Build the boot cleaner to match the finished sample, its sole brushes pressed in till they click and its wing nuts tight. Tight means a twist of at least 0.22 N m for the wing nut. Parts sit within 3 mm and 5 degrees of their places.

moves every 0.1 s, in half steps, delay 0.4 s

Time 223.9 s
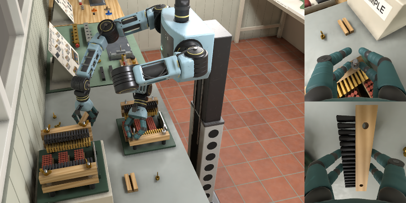C536 R412758572500600500402500518051t519468631i519536631m481535631r481468631e442666633 L473749534480571432404500528013t519515631i519485631m481485631r481515631e470661514

R546406546500440500500 L508458520504500498500i500499500m500494501r500506501
R558426538500414500500 L508434518508500498500m500494502r500506502
R566446522502396500500 L502404500516498496500m500495502r500505502
R572458510502388498500 L496382482524496494500
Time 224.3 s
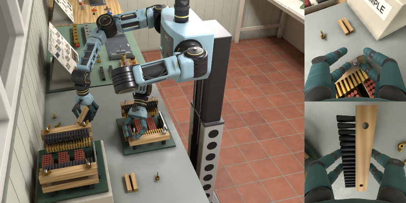C536 R413749575500600500401500514051t519468631i519536631m481535631r481468631e440661637 L473748534480571432404500528034t519525631i519475631m481482628r481518629e470661514

R580466498502386498500 L488368464530494490500m500498501
R588470490502388498500e502470502 L484364454532494490500
R598474482502388500500 L480366448534494490500
R606476474502388500500 L478370446536494490500
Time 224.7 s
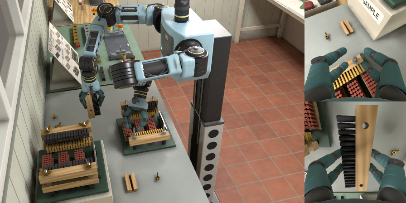C536 R422737581499600499406499466051t519468631i519536631m481535631r481468631e439651649 L474736537481575437404500528035t519525631i519475631m481476630r481524631e470655511

R620480465502386500500 L474376442538492490500
R630482457502390498500 L472384440540492490500
R640486445502400498500 L468396438544492490500
R646490437500416498500 L466410438546492490500e612510439
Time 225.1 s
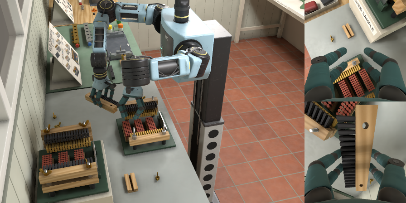C536 R437732580499600499446499416051t519468631i519536631m481535631r481468631e440647651 L471714530488587452403500525035t519525631i519475631m481474631r481525631e483638489

R650494429500446498500 L466436444548492490500
R648496427500472498500 L472462454546492492500
R634500429 L482484472534494496500
R618504437
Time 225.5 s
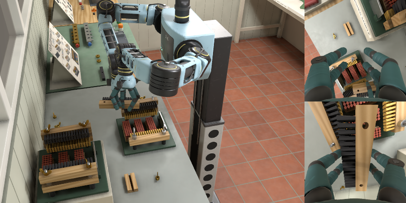C536 R459729572499600500506500400051t519468631i519536631m481535631r481468631e440645642 L466696520495597475402500520035t519525631i519475631m481474631r481525631e506633471

R590510452
R564512466
R534508482
R516504492
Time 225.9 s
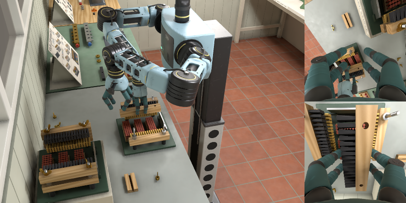C536 R482729559499600501524501403051t519468631i519536631m481535631r481468631e443646622 L462689513500600499401500516035t519525631i519475631m481474631r481525631e519637464

hold
R502500502498500500500
L502498502
hold
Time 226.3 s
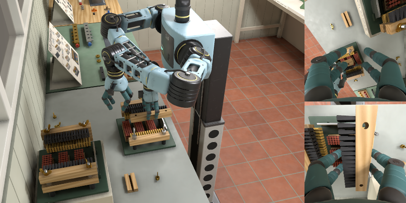C536 R492731554500600501524501403051t519468631i519536631m481535631r481468631e448649610 L461689513499600500401499516035t519525631i519475631m481474631r481525631e520638464

hold
hold
hold
R500498504 L502498504
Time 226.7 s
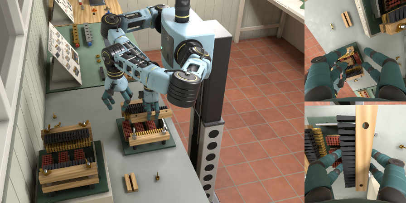C536 R493731553500600500524500403051t519468631i519536631m481535631r481468631e448650610 L461689513499600500401499516035t519525631i519475631m481474631r481525631e520638464

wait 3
R496500484
R492502466
R488504452
R488504450
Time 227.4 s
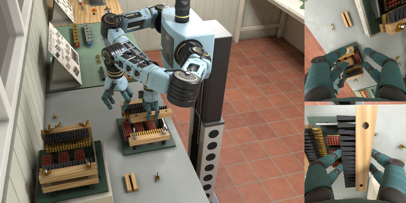C536 R493731554500600500524500403051t519468631i519536631m481535631r481468631e448650610 L461689513499600500401499516035t519525631i519475631m481474631r481525631e520638464

R490508466
R496510484
R500516498
R502518502 L502498506
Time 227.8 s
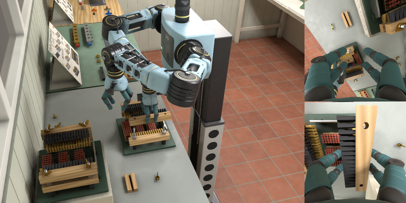C536 R491731548500600500524500403051t519468631i519536631m481535631r481468631e450651607 L461689513499600500401499516035t519525631i519475631m481474631r481525631e520638464

R502514502
hold
hold
R502500504500498500500
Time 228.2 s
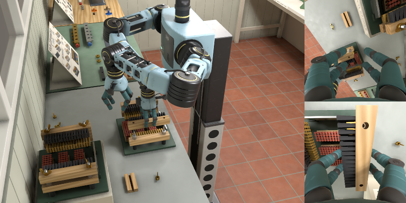C536 R490734544500600500524500403051t519468631i519536631m481535631r481468631e451652605 L461689513499600500401499516035t519525631i519475631m481474631r481525631e520638464

hold
R502498504
hold
R502504502
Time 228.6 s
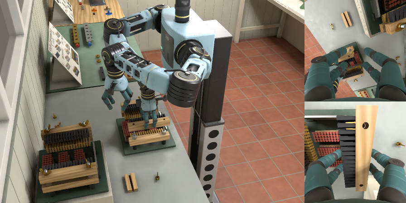C536 R490735544500600500524500403051t519468631i519536631m481535631r481468631e452653605 L461689513499600500401499516035t519525631i519475631m481474631r481525631e520638464

R502516502
R502524504
R502522504
R500516504
hold
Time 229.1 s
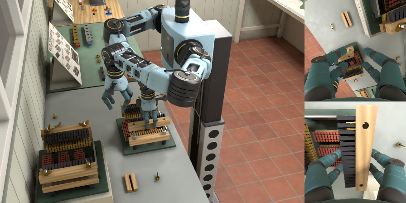C536 R490735544500600500525500403051t519468631i519536631m481535631r481468631e452653605 L461689513499600500401499516035t519525631i519475631m481474631r481525631e520638464

hold
R500506502
hold
hold
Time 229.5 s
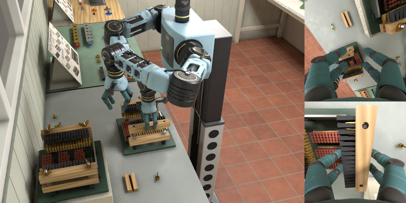C536 R490739544500600500525500403051t519468631i519536631m481535631r481468631e452655604 L461689513499600500401499516035t519525631i519475631m481474631r481525631e520637464

R502500504
R504494506
R502492506
hold
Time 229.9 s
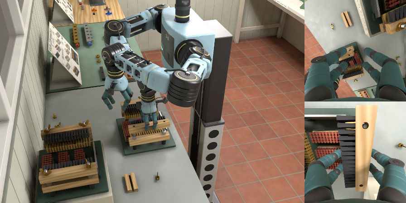C536 R490739544500600500525499403051t519468631i519536631m481535631r481468631e452655604 L461689513499600500401499516035t519525631i519475631m481474631r481525631e520638464

R498496502
hold
R500498500
R504498500
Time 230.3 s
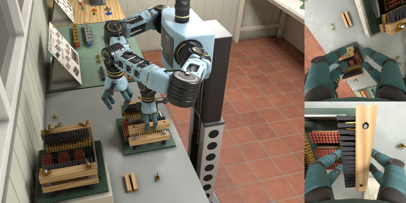C536 R490739544500600500525500403051t519468631i519536631m481535631r481468631e452655604 L461689513499600500401499516035t519525631i519475631m481474631r481525631e520638464

R506498502
R506498504
R504498506
R502500506
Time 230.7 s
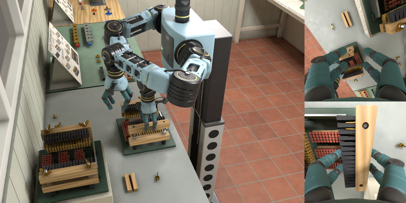C536 R490739544500600500525500403051t519468631i519535631m481535631r481468631e452655604 L461689513499600500401499516035t519525631i519475631m481474631r481525631e520637464

R502502506
R502504504
hold
R500502502
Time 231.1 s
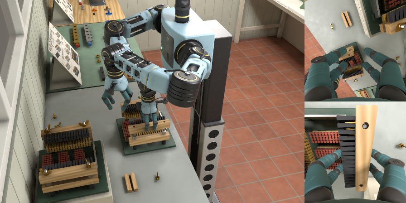C536 R490739544500600500525500403051t519468631i519536631m481535631r481468631e452655604 L461689513499600500401499516035t519525631i519475631m481474631r481525631e520638464

hold
hold
hold
R502518504
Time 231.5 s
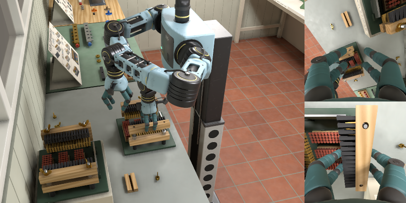C536 R490740544500600500525500403051t519468631i519536631m481535631r481468631e452656604 L461689513499600500401499516035t519525631i519475631m481474631r481525631e520637464

R502534504
R502538504
R502526504e504522498
R502512504e502518500
R502504504
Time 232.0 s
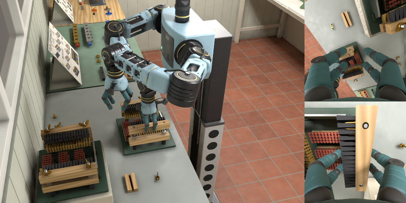C536 R490741544500600500525500403051t519468631i519536631m481535631r481468631e452656604 L461689513499600500401499516035t519525631i519475631m481474631r481525631e520637464

hold
hold
Rt500518496i500471492m500471492r500527492
R502500502t500506499i500490499m500490499r500510498
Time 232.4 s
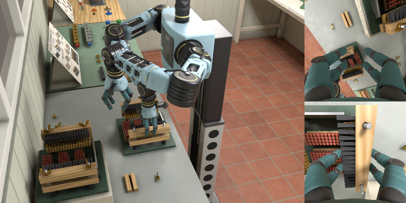C536 R490746544500600500525500403051t519468631i519536631m481535631r481468631e453659604 L461689513499600500401499516035t519525631i519475631m481474631r481525631e520637464

R502490504t500499500i500501500m500501500r500499500
R500478504500502500500t500497500i500503500m500503500r500497500
R496458506500516500500t500495500i500504500m500504500r500495500
R486440514500536500500t500488500i500509500m500509500r500489500
R460432534500566500500t500491500i500507500r500491500
R432434554500590500500i500503500m500504500
